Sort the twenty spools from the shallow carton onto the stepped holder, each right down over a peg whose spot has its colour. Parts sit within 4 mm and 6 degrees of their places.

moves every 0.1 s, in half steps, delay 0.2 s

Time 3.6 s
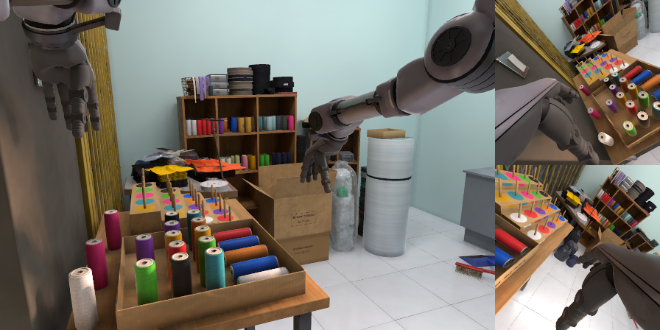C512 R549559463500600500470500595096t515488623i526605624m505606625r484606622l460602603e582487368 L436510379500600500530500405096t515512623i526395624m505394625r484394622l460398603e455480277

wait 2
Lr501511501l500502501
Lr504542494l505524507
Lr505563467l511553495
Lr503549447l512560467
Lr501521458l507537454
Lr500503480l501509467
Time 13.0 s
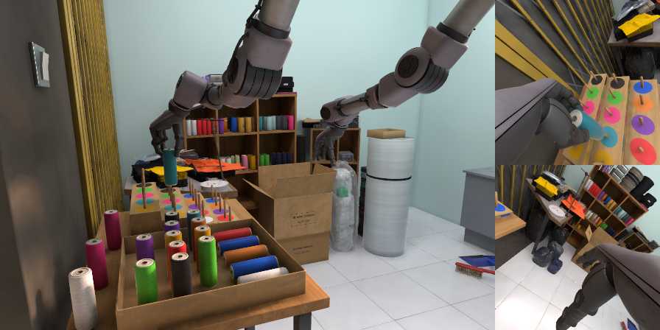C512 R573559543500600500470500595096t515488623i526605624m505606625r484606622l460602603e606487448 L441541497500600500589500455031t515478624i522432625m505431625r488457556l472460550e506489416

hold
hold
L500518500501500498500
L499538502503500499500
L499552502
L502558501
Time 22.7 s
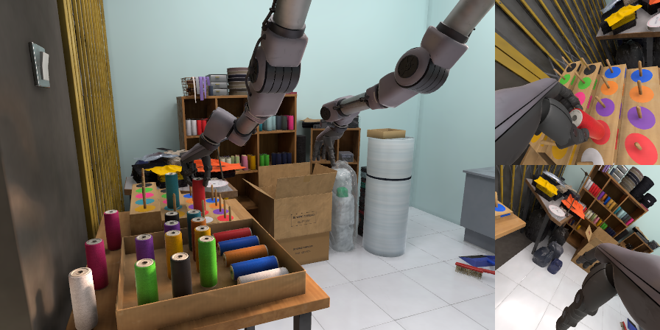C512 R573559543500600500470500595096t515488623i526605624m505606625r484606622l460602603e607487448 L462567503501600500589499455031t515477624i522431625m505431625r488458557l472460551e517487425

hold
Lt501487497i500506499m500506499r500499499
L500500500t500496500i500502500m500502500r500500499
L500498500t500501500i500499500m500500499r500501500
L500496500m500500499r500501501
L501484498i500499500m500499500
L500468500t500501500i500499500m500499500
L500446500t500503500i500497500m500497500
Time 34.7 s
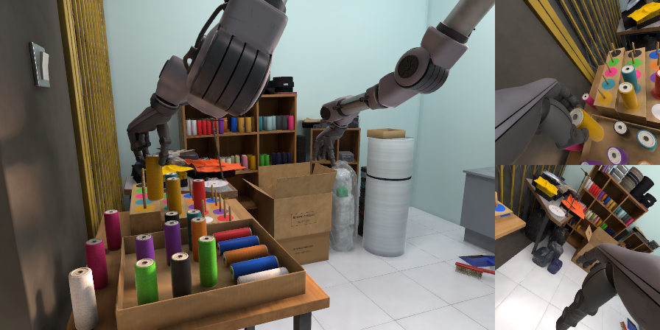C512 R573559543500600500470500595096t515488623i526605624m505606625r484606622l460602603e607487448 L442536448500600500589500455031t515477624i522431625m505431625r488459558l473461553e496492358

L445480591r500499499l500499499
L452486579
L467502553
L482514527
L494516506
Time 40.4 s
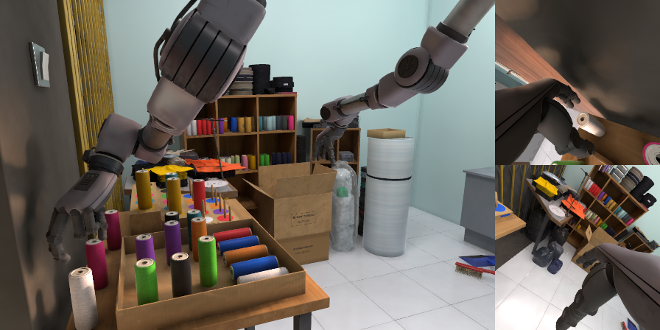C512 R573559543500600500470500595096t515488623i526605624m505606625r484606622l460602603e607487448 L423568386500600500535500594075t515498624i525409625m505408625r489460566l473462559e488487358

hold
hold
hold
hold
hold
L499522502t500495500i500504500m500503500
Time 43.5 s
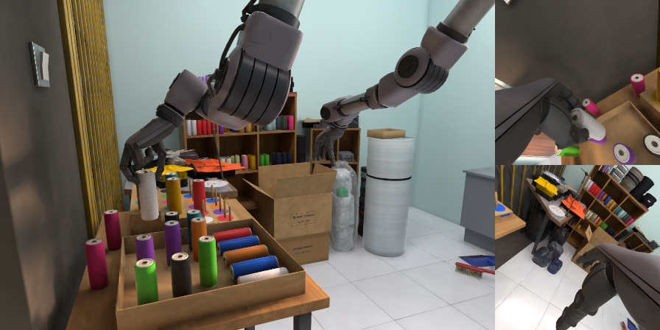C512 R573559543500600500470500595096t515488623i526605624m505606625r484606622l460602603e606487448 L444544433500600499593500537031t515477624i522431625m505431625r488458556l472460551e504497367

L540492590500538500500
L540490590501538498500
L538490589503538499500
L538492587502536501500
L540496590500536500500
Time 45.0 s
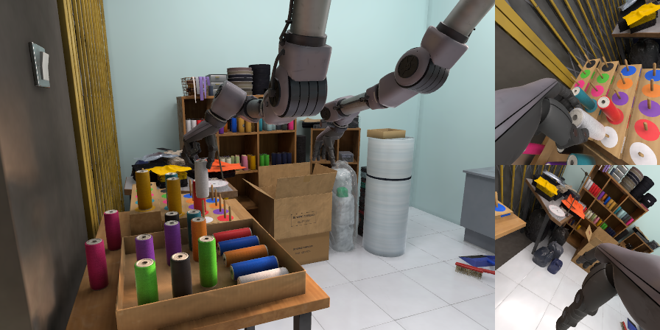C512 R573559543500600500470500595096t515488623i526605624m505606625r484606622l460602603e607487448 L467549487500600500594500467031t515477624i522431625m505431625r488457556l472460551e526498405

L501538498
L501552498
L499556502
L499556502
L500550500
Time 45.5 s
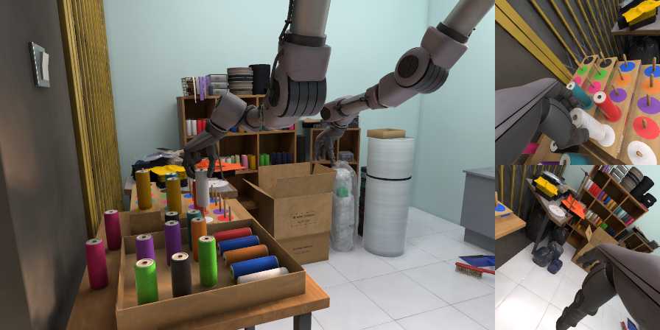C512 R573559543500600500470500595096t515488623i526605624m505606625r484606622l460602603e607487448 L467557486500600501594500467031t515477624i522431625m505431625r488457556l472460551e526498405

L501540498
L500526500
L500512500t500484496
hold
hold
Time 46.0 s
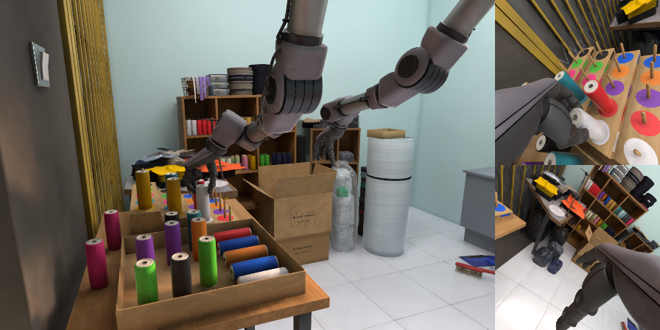C512 R573559543500600500470500595096t515488623i526605624m505606625r484606622l460602603e607487448 L467568487500600501594500467031t515477624i522431625m505431625r488457556l472460551e525497407

hold
Lt501488497i500507498m500506498
L501500498t500496499i500502499m500502499
Lt500501500i500499500m500499500
L500496500
L500482500i500499500m500499500
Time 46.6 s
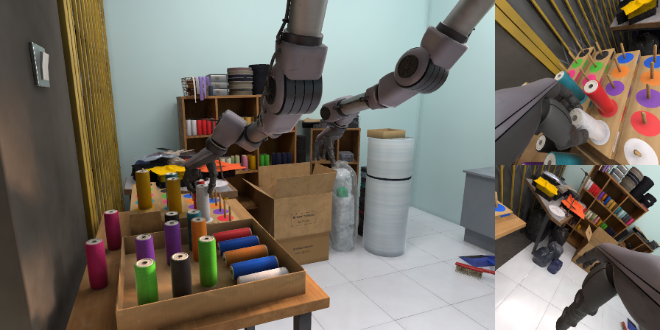C512 R573559543500600500470500595096t515488623i526605624m505606625r484606622l460602603e607487448 L467568486500600501594500467033t514479624i522431625m505431625r488457556l472460551e525497407

L500464500t500501500i500499500m500499500
L500442500t500503500i500497500m500497500
L499428495t501506500i501493500m500493500r500501503l500501502
L499438469500502500500t501509500i501490500m500490500r500502506l501502505
L498458443t501510500i501489500m500489500r500502506l501503506
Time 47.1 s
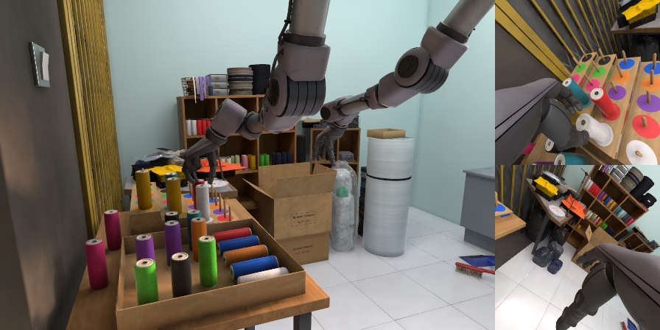C512 R573559543500600500470500595096t515488623i526605624m505606625r484606622l460602603e607487448 L467556486500600501594500467041t514482624i523426625m505426625r488458557l472460551e526498404

L499486414498504499500t500511500i501489500m500489500r500501506l500502505
L499500398498504499500t500511500i501489500m500490500l500500504
L499510386498504499500t500507500m500493500r500500503
L500512389500504500500
L500514389500506500500l500500501
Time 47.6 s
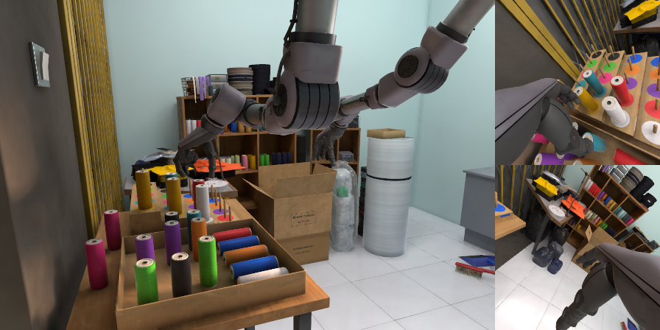C512 R573559543500600500470500595096t515488623i526605624m505606625r484606622l460602603e607487448 L467551466500600501593500464072t514497624i524410625m505410625r489460565l473462558e527502386

L500514389
L498514388497504501500
L499514391497504501500
L501514387500504500500
L500514389500504500500
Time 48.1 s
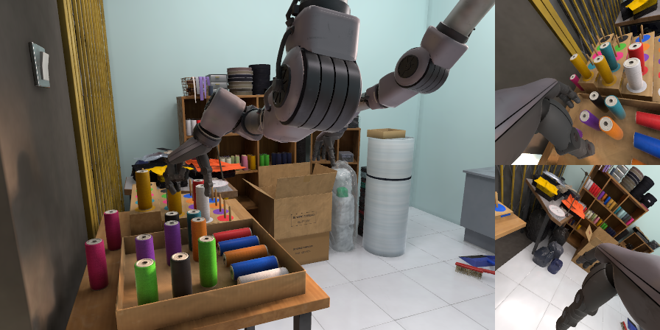C512 R573559543500600500470500595096t515488623i526605624m505606625r484606622l460602603e607487448 L467555435500600500592500460076t515499624i525408625m505408625r489460566l473462560e524499354

L500518389500506500500
L499524393
L500538405500504500500
L501550419
L501548450
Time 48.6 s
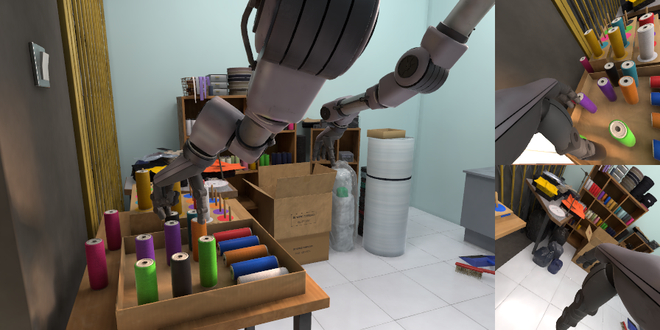C512 R573559543500600500470500595096t515488623i526605624m505606625r484606622l460602603e607487448 L467562402499600500590501456076t515499624i525408625m505408625r489460566l473462560e517480321

L500540477
L501522494
L500508500498500499500
hold
hold
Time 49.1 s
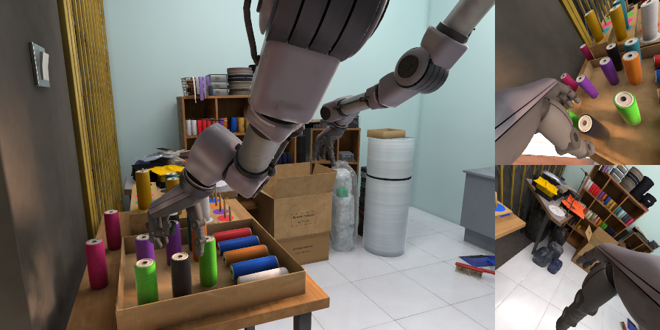C512 R573559543500600500470500595096t515488623i526605624m505606625r484606622l460602603e607487448 L468570395500600500590500456076t515499624i525408625m505408625r489460566l473462560e518479320

hold
hold
L500520500t500495500i500504500m500503500
L501538498t500492500i499507500m500507500
L503540499t500489500i499510500m500510500
L500532500t500489500i499511500m500511500
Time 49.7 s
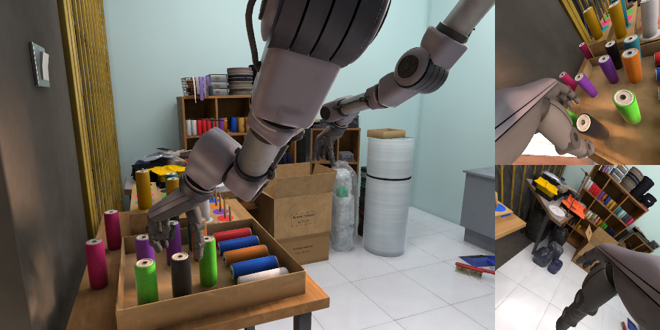C512 R573559543500600500470500595096t515488623i526605624m505606625r484606622l460602603e607487448 L468575395500600500590500456068t515495624i524412625m505411625r489460566l473462560e519482323

L500520500t500489500i499511500m500511500
L500508500t500489500i499511500m500511500
Lt500490500i499511500m500511500
L498496499t500492500i500505500m500505500
L499484502t501502500i500501500m500501500
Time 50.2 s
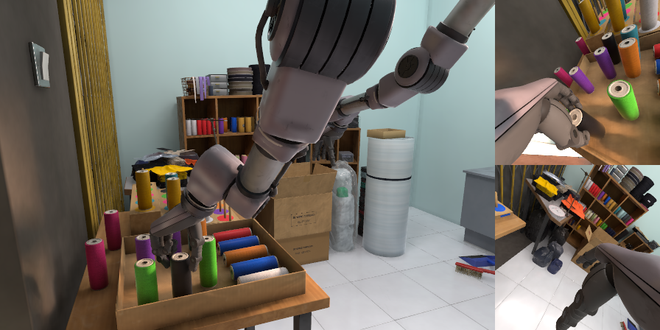C512 R573559543500600500470500595096t515488623i526605624m505606625r484606622l460602603e607487448 L468579395500600500590500455037t515480624i523428625m505427626r489460566l473462560e521484325

L499468506t501495499i500502499m500503498r500500499l500500499
L491450527t501488497i500506498m500506497r500500497l500500497
L483436550t501483496i499508498m500507497
L475432567r500500497l500500498
L473436574t501484496i499509498m500508498r500500497l500500498
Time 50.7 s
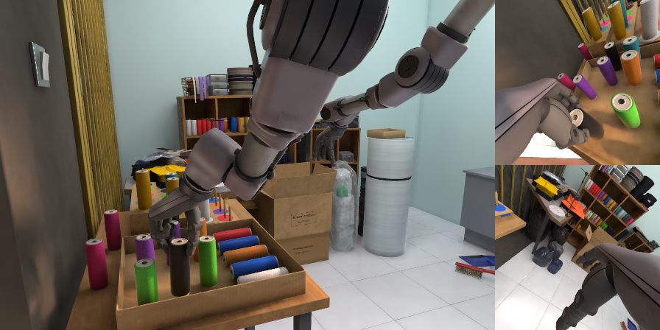C512 R573559543500600500470500595096t515488623i526605624m505606625r484606622l460602603e607487448 L466571399500600500590500456032t515478624i522431625m505431625r489460564l473462558e519482323

L472436581l500500498
L474438580r500500497l500500498
L472438581l500500498
L472438581r500499497l500499498
L473438579
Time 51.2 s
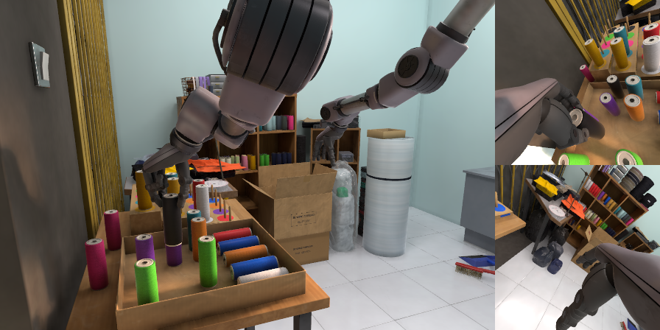C512 R573559543500600500470500595096t515488623i526605624m505606625r484606622l460602603e607487448 L459553420500600500590500456031t515477624i522431625m505431625r489460559l473462555e509486332

L473438579
L473436579r500499499l500499498
L472434581
L473436579
L474440577
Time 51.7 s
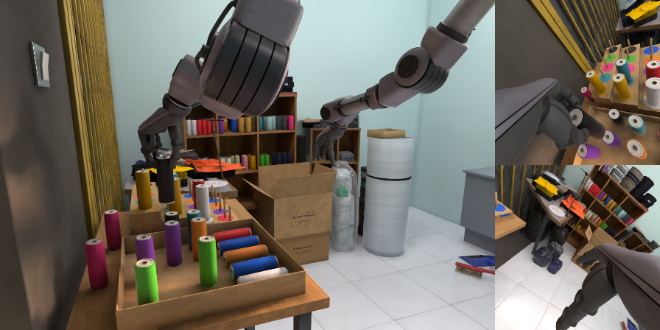C512 R573559543500600500470500595096t515488623i526605624m505606625r484606622l460602603e607487448 L450534444500600500590500456031t515477624i522431625m505431625r488458557l472461551e500493356

L473440579
L475444571
L483458553
L489472535
L495488516
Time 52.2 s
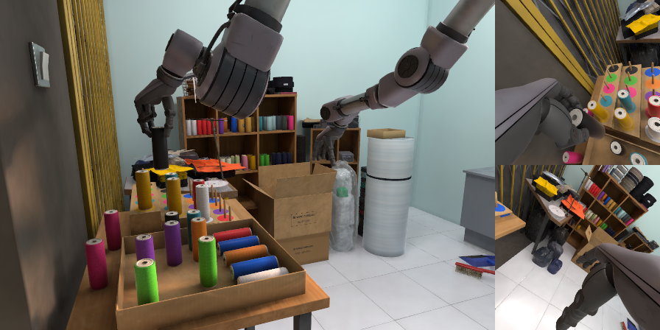C512 R573559543500600500470500595096t515488623i526605624m505606625r484606622l460602603e606487448 L444520462500600500590500455031t515477624i522431625m505431625r488458556l472460551e497495376

L498496503
L500498500502500501500
hold
L500500500
B507502500
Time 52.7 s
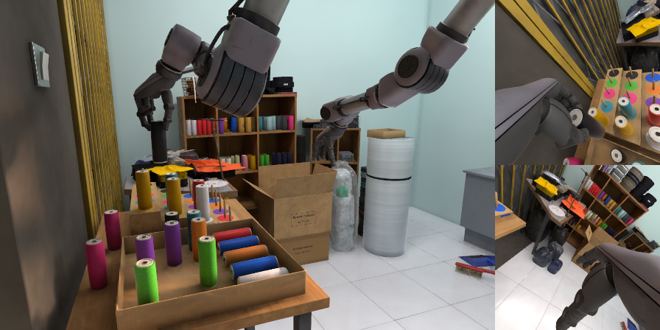C512 R573559543500600500470500595096t515488623i526605624m505606625r484606622l460602603e607487448 L443517465500600500590500455031t515477624i522431625m505431625r488458556l472460551e496494383

B519505500
B533508500
B545511500
B553513500
B558514500
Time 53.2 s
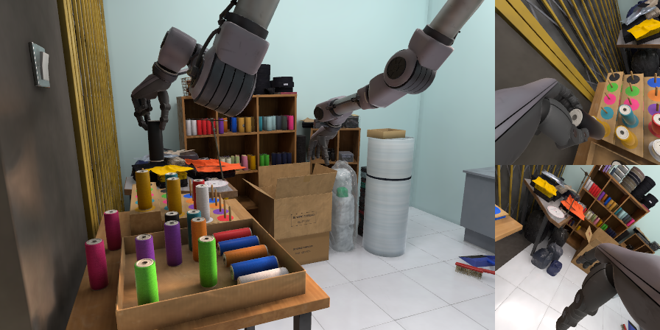C512 R568559552500600500470500595096t515488623i526605624m505606625r484606622l460602603e602487454 L437517474500600500590500455031t515477624i522431625m505431625r488458556l472460551e492494389

B558514501
B555513501
B548511500
B538509500
B526506500
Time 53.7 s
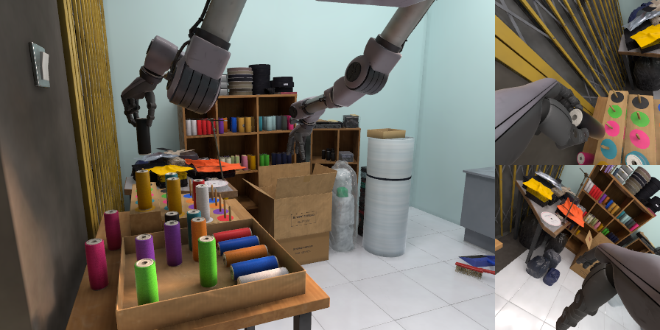C512 R551559579500600500469500595096t515488623i526605624m505606625r484606622l460602603e586487481 L420517501500600500590500456031t515477624i522431625m505431625r488458556l472460551e476494416

B512503500
hold
hold
hold
hold
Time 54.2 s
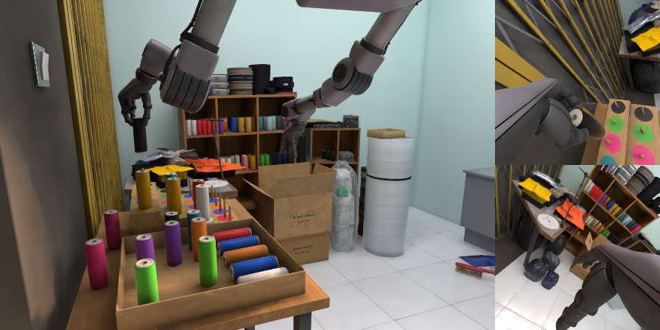C512 R546559587500600500469500595096t515488623i526605624m505606625r484606622l460602603e580487492 L416517509500600500590500456031t515477624i522431625m505431625r488458556l472460551e469494427

hold
L496504511
L490512529
L484520551
L479526569
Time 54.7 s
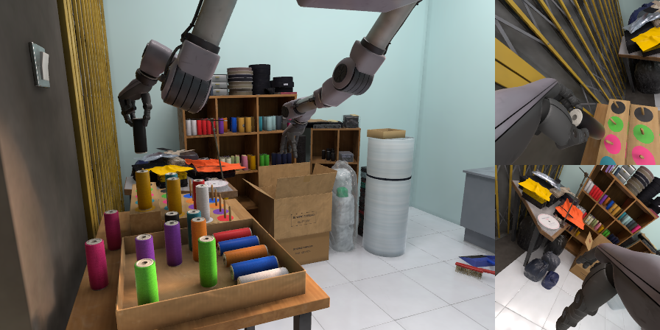C512 R546559587500600500469500595096t515488623i526605624m505606625r484606622l460602603e580487492 L415519512500600500590500456031t515477624i522431625m505431625r488458556l472460551e470494430

L474530580
L471534585500500500500
L474536580
L477540572
L485536549
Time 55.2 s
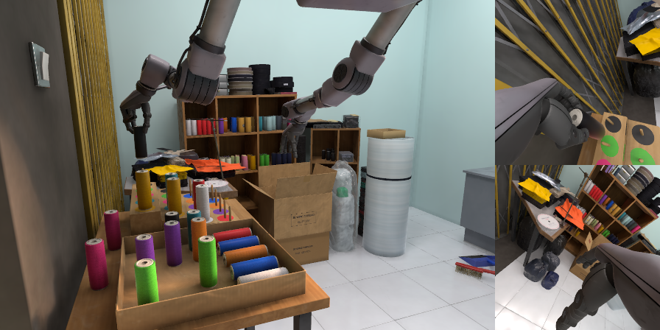C512 R546559587500600500469500595096t515488623i526605624m505606625r484606622l460602603e580487492 L408526531501600500590499456031t515477624i522431625m505431625r488458556l472460551e473491448

L493528524
L497516505
hold
hold
L500500500
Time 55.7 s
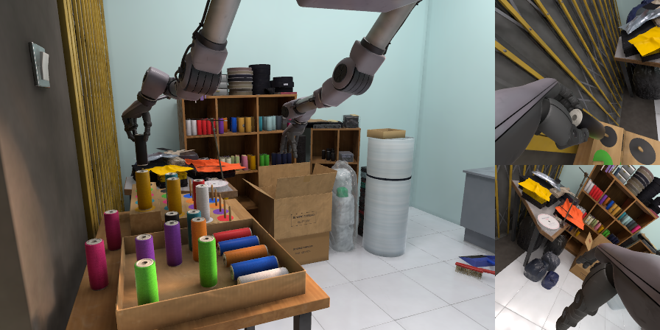C512 R546559587500600500469500595096t515488623i526605624m505606625r484606622l460602603e580487492 L406534540500600500590499456031t515477624i522431625m505431625r488458556l472460551e473486461

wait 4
L502500501
hold
hold
hold
L500516500
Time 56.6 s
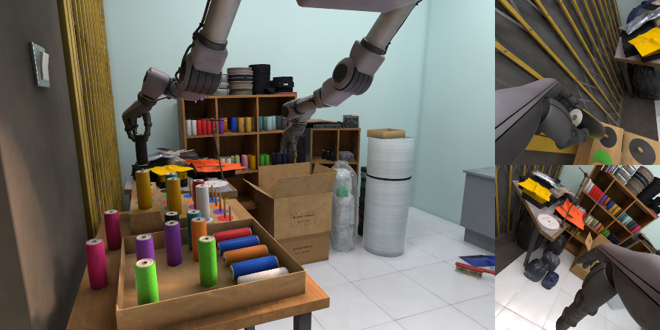C512 R546559587500600500469500595096t515488623i526605624m505606625r484606622l460602603e580487492 L406534540500600500590500456031t515477624i522431625m505431625r488458556l472460551e473486461

L500536500
L500552500
L500558500
L500556500
L502552501t500484497i500508499r500499499l500499500
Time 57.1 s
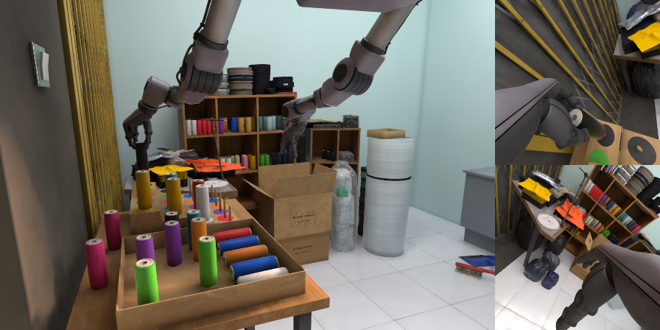C512 R546559587500600500469500595096t515488623i526605624m505606625r484606622l460602603e580487492 L406543540500600500590499456031t515477624i522431625m505431625r488458556l472460551e474485462

L500538500
L500526500
L500512500
hold
L501502498501500498500
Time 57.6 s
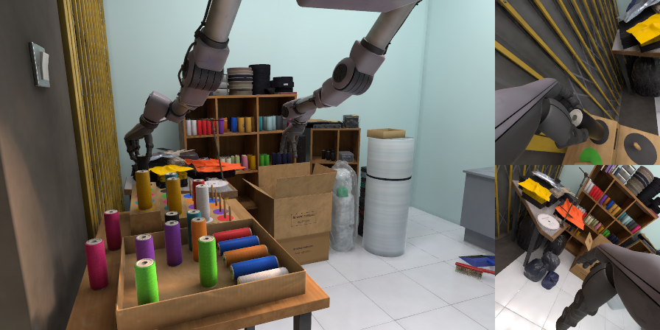C512 R546559587500600500469500595096t515488623i526605624m505606625r484606622l460602603e580487492 L406553540500600500590500456031t513477624i522431626m505430625r488457556l472460551e475483466

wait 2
Lt502488497i500506498m500506498
Lt501496499i500502499m500502499
L500500500t500501500i500499500m500499500
L500496500
L500486500i500499500m500499500
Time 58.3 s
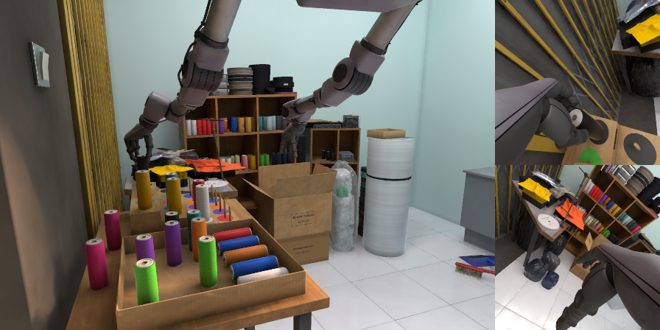C512 R546559587500600500469500595096t515488623i526605624m505606625r484606622l460602603e580487492 L406553540501600500590499456034t513478624i523430625m505430625r488457556l472460551e474483465

L499472497t500501500i500499500m500499500
L500454493t500503500i500497500m500497500
L499446481500502500500t501506500i501493500m500494500r500501503l500501502
L498460455500504500500t501508500i501490500m500491500r500502506l500501504
L497480429500506500500t501510500i501489500m500490500r500503507l500501504
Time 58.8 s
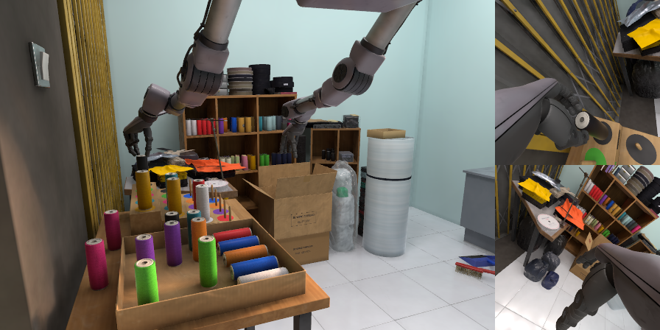C512 R546559587500600500469500595096t515488623i526605624m505606625r484606622l460602603e580487492 L406546538501600501590500455039t513481624i523427625m505427625r488457556l472460551e474485462

L498506411498508499500t501510500i501490500m500489500r500502506l500501505
L499522402498510499500t501511500i501490500m500489500r500501504
L499534402500512500500r500500503l500501503
L498538404500512500500l500501502
L497540406500510500500t500501500
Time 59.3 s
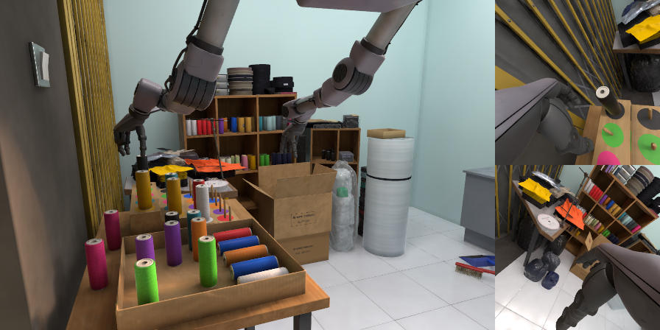C512 R546559587500600500469500595096t515488623i526605624m505606625r484606622l460602603e580487492 L406546514500600500585500448073t515497624i524410626m505409625r489460565l473462558e471494432

L497542406500510500500i500499500
L498544404500512500500
L497544406501512498500
L498544404501510498500
L498542408500508500500
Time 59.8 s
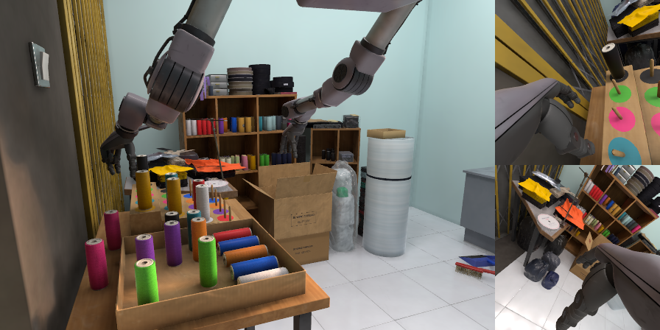C512 R546559587500600500469500595096t515488623i526605624m505606625r484606622l460602603e580487492 L405556491500600500580500440075t515498624i525408626m505408625r489460566l473462559e468493410

L499544414500508500500
L499544423500508500500
L499540446
L499534474
L501520494
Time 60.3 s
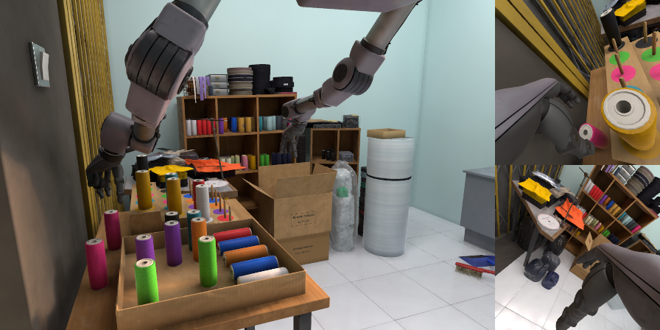C512 R546559587500600500469500595096t515488623i526605624m505606625r484606622l460602603e580487492 L405569467500600500575500434075t515498624i525408626m505408625r489460566l473462559e466486390

hold
hold
hold
L500520500t500498500i500501500m500502500
L498540499t500495500i500505500m500505500
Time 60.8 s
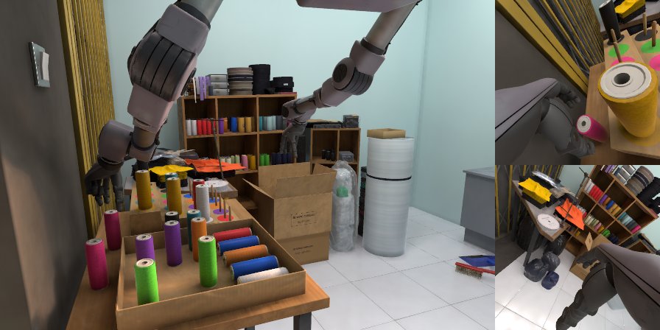C512 R546559587500600500469500595096t515488623i526605624m505606625r484606622l460602603e580487492 L405571466500600500575500434075t515498624i525408626m505408625r489460566l473462559e467487391

L502542501t500492500i499508500m500508500
L500532500t500490500i499510500m500510500
L500518500t500489500i499510500m500511500
L500506500t500489500i499510500m500511500
Lt500490500i499511500m500511500
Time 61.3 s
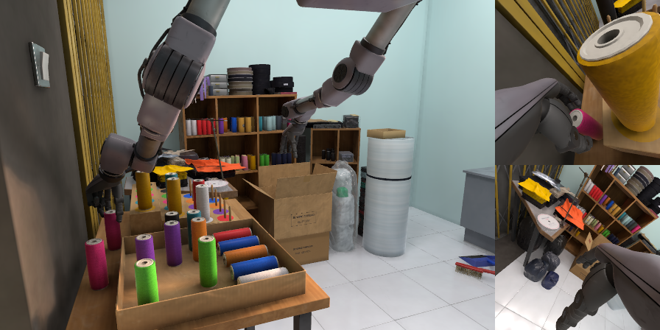C512 R546559587500600500469500595096t515488623i526605624m505606625r484606622l460602603e580487492 L405580466500600500575500434056t515489624i524418626m505418625r489460566l473462559e470491397

L500498500t500491500i499511500m500507500
L500484500t500492500i499506500m500505500
L500466500t500499499i500501499m500502499
L498438499t501493498i500504499m500505498r500500498l500500499
L497414501t501486496i499507498m500508497r500500497l500500497
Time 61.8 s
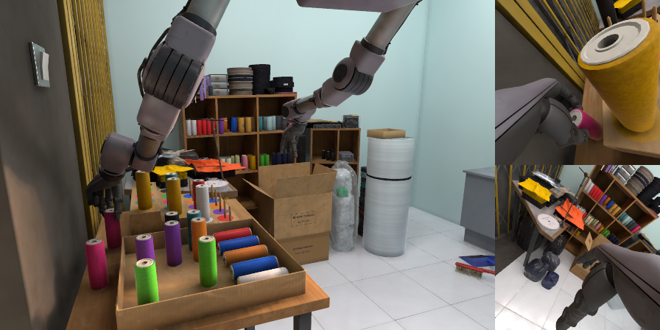C512 R546559587500600500469500595096t515488623i526605624m505606625r484606622l460602603e580487492 L405578466500600500575500434034t515478625i522430626m505429626r489460566l473462559e470491396

L498400503t501483496i499508498m500508497r500500497
L500402512t501483496i499509498m500509497r500500497l500500498
L502410533m500510497r500500497l500500498
L501416558r500500497l500500498
L504430576r500500497l500500498
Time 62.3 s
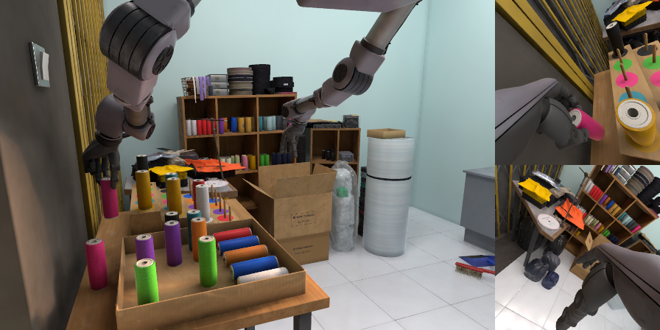C512 R546559587500600500469500595096t515488623i526605624m505606625r484606622l460602603e580487492 L405554468500600500575501434031t515477624i522432625m505430625r489460562l473462556e460478383

L508440586
L517452591t502483496m500509497r500499498l500499498
L527458589
L545460586
L559464578r500499499l500499498
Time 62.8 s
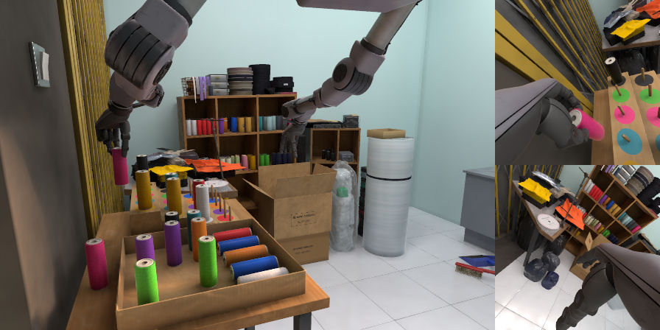C512 R546559587500600500469500595096t515488623i526605624m505606625r484606622l460602603e580487492 L408536492500600500575500434031t515477624i522432625m505431625r488459558l473461553e458485399

L573474565
L582480557
L584494546r500499499l500499499
L578510536
L556534523
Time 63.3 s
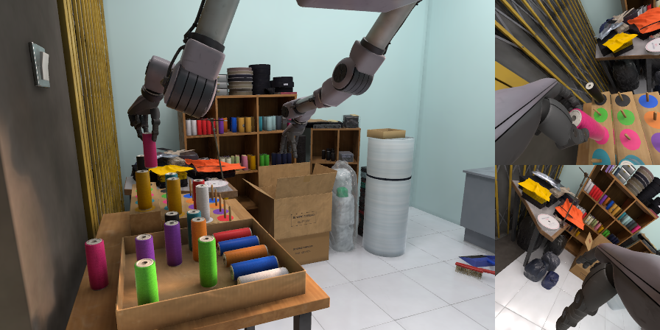C512 R546559587500600500469500595096t515488623i526605624m505606625r484606622l460602603e580487492 L426529509500600501575500434031t515477624i522432625m505431625r488458557l472461551e474496416

L530550513
L512550503
L504538500
L500524500
hold
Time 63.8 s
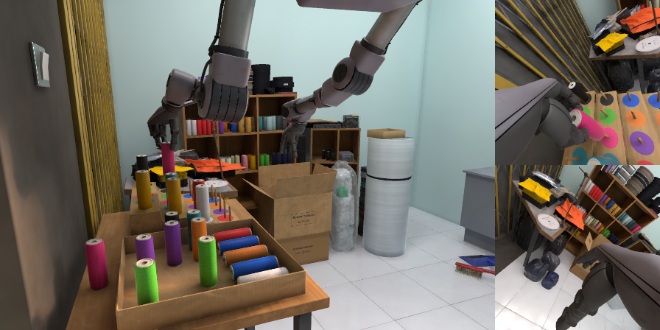C512 R546559587500600500469500595096t515488623i526605624m505606625r484606622l460602603e580487492 L437539513500600500575500434031t515477624i522432625m505431625r488457556l472460550e490501424

hold
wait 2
L502516501
L501536503
L502552501
L502558501
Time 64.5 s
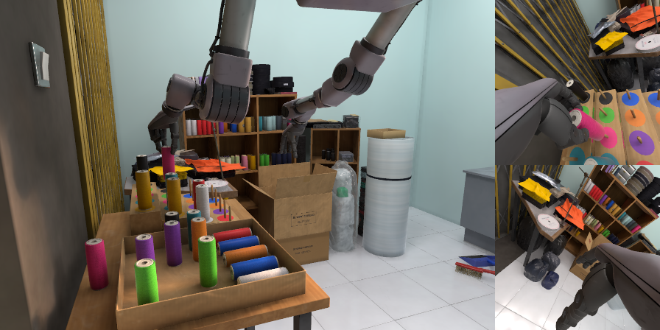C512 R546559587500600500469500595096t515488623i526605624m505606625r484606622l460602603e580487492 L436543513500600500575500434031t515477624i522432625m505431625r488457556l472460550e491501424

L500556500
L500552500
L500540500
L501526498502500501500
L500512500
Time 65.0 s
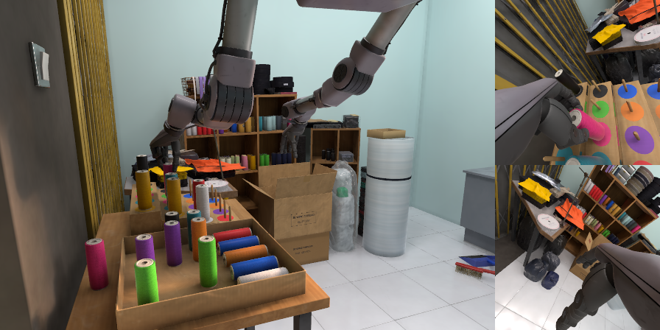C512 R546559587500600500469500595096t515488623i526605624m505606625r484606622l460602603e580487492 L437558514500600500575500434031t515477624i522432625m505431625r488457556l472460550e493502425

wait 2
Lt501487498i500506499m500507498
L500500500t500496499i500502499m500502499
Lt500501500i500499500m500499500
L500496500
L500484500i500499500m500499500
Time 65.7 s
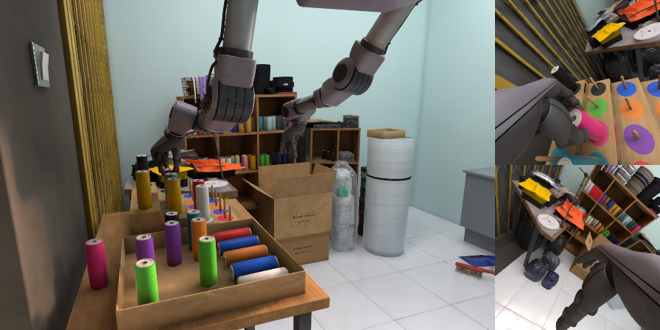C512 R546559587500600500469500595096t515488623i526605624m505606625r484606622l460602603e580487492 L437561514500600501575501434033t515478624i522432625m505430625r488457556l472460550e493502426

L501470498t500501500i500499500m500499500
L502446497t500503500i500497500m500497500
L504428489500498500500t500507500i501492500m500493500r500501503l500501503
L514432469500496500500t500509500i501489500m500491500r500502506l501502505
L525448445498494499500t500510500i501488500m500489500r500502506l501503506
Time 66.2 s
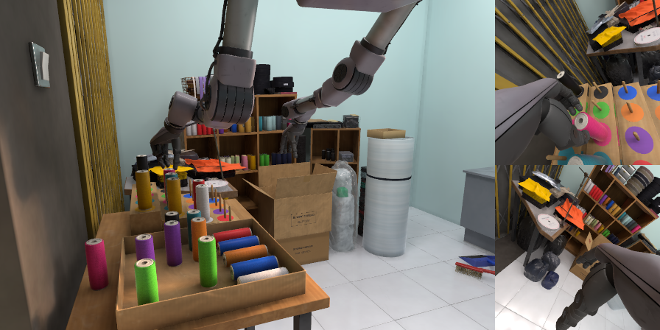C512 R546559587500600500469500595096t515488623i526605624m505606625r484606622l460602603e580487492 L437552513500600501575501434039t515481624i523428625m505427625r488457556l472460550e493502424

L535470423498492499500t500511500i501489500m500489500r500501506l500501505
L541488413498492499500t500511500i501490500m500489500l500500504
L545504406499492497500t500506500m500493500r500500503
L544514408501490498500
L543520407500490500500
